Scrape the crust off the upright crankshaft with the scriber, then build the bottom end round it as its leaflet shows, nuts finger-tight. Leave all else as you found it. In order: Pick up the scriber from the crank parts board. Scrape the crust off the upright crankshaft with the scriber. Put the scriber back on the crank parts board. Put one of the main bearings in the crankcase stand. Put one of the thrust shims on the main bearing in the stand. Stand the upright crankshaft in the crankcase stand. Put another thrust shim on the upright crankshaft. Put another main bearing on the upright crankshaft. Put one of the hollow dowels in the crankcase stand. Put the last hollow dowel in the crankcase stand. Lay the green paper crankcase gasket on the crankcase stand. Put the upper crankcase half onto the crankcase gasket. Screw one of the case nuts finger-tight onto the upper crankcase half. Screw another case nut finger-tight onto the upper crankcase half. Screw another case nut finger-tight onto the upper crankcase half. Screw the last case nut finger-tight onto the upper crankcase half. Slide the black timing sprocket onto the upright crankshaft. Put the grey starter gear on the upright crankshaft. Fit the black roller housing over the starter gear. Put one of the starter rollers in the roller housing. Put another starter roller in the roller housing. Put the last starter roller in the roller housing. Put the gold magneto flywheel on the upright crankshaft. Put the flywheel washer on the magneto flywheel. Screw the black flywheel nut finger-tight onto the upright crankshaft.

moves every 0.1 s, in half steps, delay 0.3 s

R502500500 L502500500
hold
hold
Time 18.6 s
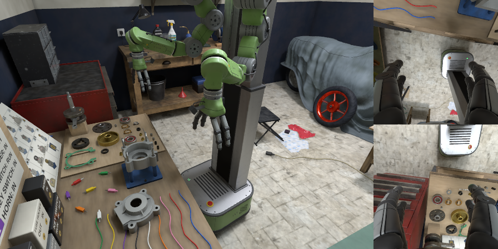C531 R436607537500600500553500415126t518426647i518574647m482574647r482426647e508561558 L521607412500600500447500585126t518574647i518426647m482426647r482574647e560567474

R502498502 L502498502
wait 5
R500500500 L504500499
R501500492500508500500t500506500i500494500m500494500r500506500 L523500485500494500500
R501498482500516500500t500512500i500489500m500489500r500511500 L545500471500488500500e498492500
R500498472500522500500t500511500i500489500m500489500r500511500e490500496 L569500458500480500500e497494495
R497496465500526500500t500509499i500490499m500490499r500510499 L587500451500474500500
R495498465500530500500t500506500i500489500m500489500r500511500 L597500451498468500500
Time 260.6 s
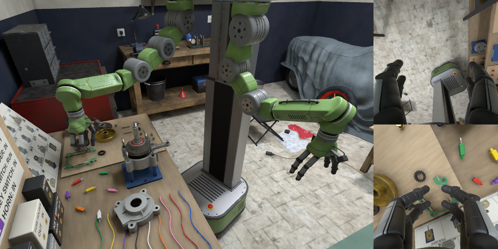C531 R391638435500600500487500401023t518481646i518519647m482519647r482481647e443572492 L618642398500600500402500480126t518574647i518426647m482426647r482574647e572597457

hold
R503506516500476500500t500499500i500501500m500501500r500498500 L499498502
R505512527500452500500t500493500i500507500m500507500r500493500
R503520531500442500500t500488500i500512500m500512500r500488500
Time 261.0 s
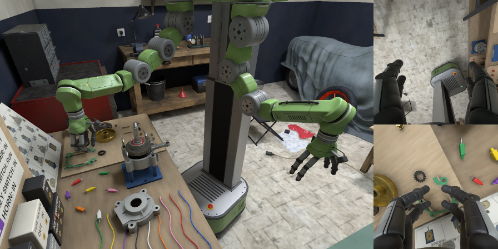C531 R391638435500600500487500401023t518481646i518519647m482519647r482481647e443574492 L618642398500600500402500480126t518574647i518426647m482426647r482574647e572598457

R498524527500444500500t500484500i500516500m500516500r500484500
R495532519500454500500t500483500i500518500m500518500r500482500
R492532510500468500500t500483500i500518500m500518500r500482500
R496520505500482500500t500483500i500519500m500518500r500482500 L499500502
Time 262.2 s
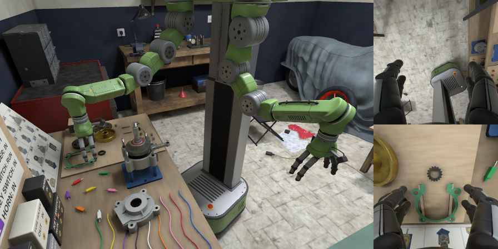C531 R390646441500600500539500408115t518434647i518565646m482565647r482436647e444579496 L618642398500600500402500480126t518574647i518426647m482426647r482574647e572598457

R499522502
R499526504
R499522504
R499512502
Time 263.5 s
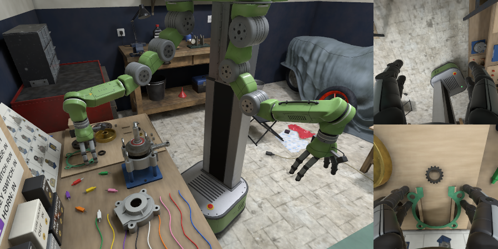C531 R390652441500600500539500408106t518439647i518561646m482561647r482439646e444578496 L618642398500600500402500480126t518574647i518426647m482426647r482574647e572598457

Rt500503500i500494500m500501500
Rt500503500i500494500
Rt500503500i500494500
Rt500503500i500494500
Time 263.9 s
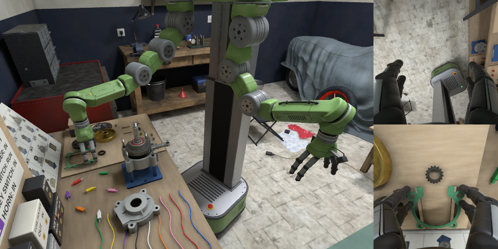C531 R390652441500600500539500408096t518442647i518554646m482559647r482442646e444578496 L618642398500600500402500480126t518574647i518426647m482426647r482574647e572598457

Rt500503500i500494500
Rt500503500i500494500
Rt500503500i500495500
Ri500494500
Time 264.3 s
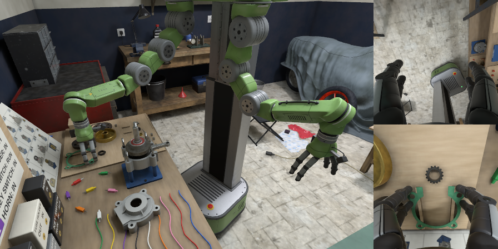C531 R390652441500600500539500408085t518446647i518547646m482560646r482442646e444578496 L618642398500600500402500480126t518574647i518426647m482426647r482574647e572598457

Rt500502500
Rt500502500i500495500
Rt500502500i500499500
Rt500502500
hold
Rt500501500i500499501
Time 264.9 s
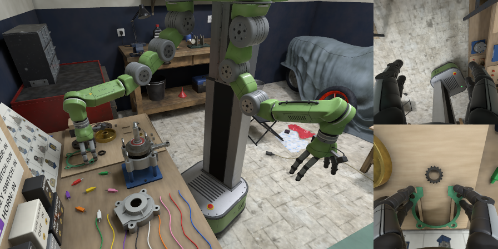C531 R390652441500600500539500408077t518451647i518543646m482559646r482442646e444578496 L618642398500600500402500480126t518574647i518426647m482426647r482574647e572598457

Rt500501500
Rt500499500i500494500m500494501r500506501
Rt500503500i500489499m500488501r500512501
Rt500504500i500488499m500488501r500513501
Rm500490501
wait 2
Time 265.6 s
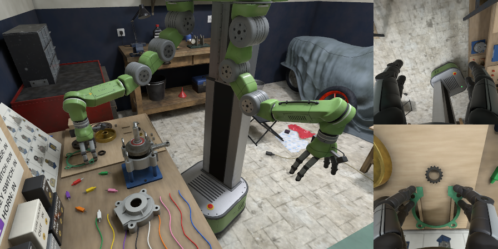C531 R390652441500600500539500408073t518454647i518542646m482554647r482446647e444578496 L618642398500600500402500480126t518574647i518426647m482426647r482574647e572598457

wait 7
R500498506
R500490506
R500478506i500489499
R499464504
R499460502
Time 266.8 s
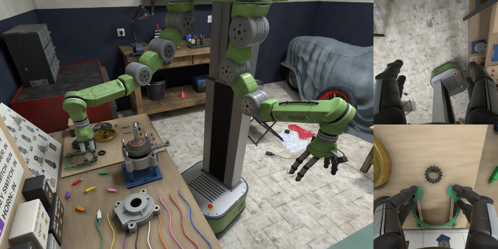C531 R390651441500600500539500408070t518456647i518542647m482553647r482447647e444578496 L618642398500600500402500480126t518574647i518426647m482426647r482574647e572598457

hold
R502492501
hold
hold
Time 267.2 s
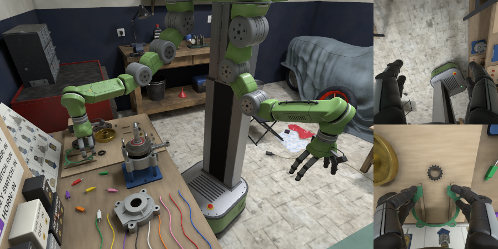C531 R390646441500600500539500408066t518456647i518538646m482551647r482446647e444579496 L618642398500600500402500480126t518574647i518426647m482426647r482574647e572598457

R518482498
R537462492
R556442487
R566430484
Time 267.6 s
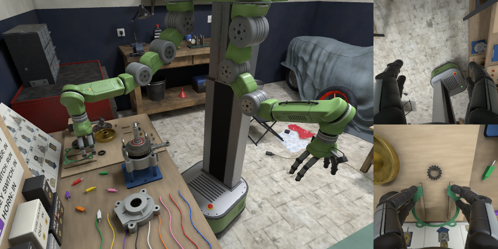C531 R390645441500600500539500408066t518456647i518538646m482551647r482446647e444578496 L618642398500600500402500480126t518574647i518426647m482426647r482574647e572598457

R570420483
R570416483501500498500
R570414483
R570414483
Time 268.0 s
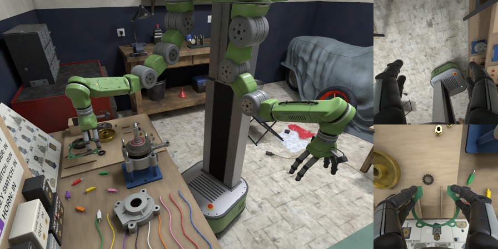C531 R400634438499600500539500408066t518456647i518538646m482551647r482446647e450582496 L618642398500600500402500480126t518574647i518426647m482426647r482574647e572598457

R572414484501500496500
R574414485
R575416483
R578416484
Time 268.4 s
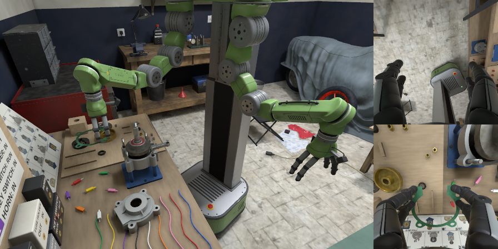C531 R414617435499600499539500408066t518456647i518538646m482551647r482446647e457579495 L618642398500600500402500480126t518574647i518426647m482426647r482574647e572598457

R581422483
R584426482
R591436480
R593452479e542442496 Le500502500
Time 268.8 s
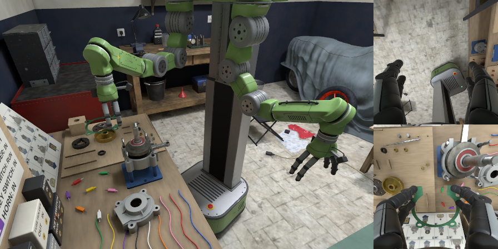C531 R430600431500600500539500408066t518456647i518538646m482551647r482446647e464565494 L618642398500600500402500480126t518574647i518426647m482426647r482574647e572598457

R593480479e541472494
R584508480e534500494
R561528486e524518494
R533534493e513520499
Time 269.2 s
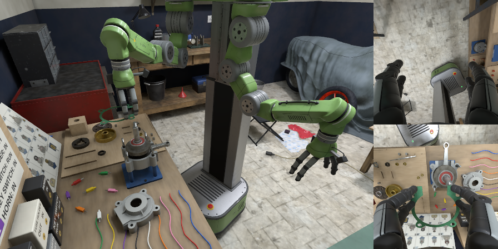C531 R448587426500600500539500408066t518456647i518538646m482551647r482446647e473552494 L618642398500600500402500480126t518574647i518426647m482426647r482574647e572598457

R513538499e506520502
R504542501499500497500
R500552504
R499562504
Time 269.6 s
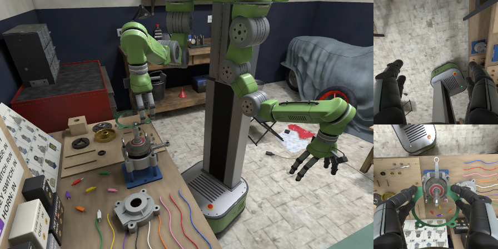C531 R462592422501600500539500408066t518456647i518538646m482551647r482446647e479554493 L618642398500600500402500480126t518574647i518426647m482426647r482574647e572599457

R501566503
R501562503
R501550503
R499536504
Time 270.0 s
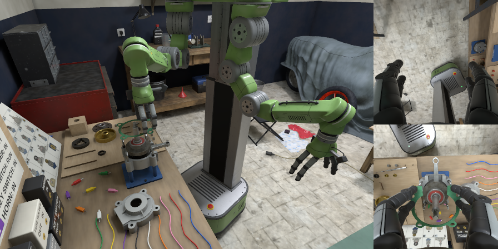C531 R462602422502600500539500408066t518456647i518538646m482551647r482446647e479561494 L618642398500600500402500480126t518574647i518426647m482426647r482574647e572599457

R499518504
hold
hold
R501498503
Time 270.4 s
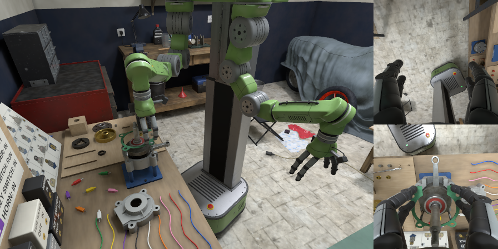C531 R462613422502600500539500408066t518456647i518538646m482551647r482446647e479569495 L618642398500600500402500480126t518574647i518426647m482426647r482574647e572599457

hold
R501502503499500502500
R501504503
R501504503499500502500
R501506503499500502500
R501514503
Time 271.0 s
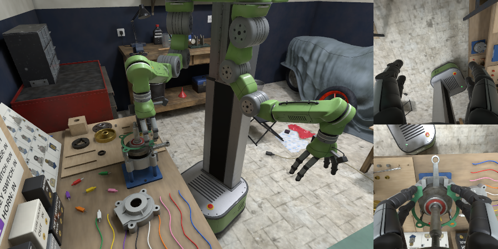C531 R462614422501600500539500408066t518456647i518538646m482551647r482446647e479570495 L618642398500600500402500480126t518574647i518426647m482426647r482574647e572599457

R501522503
R500526504
R500528504
R499528504
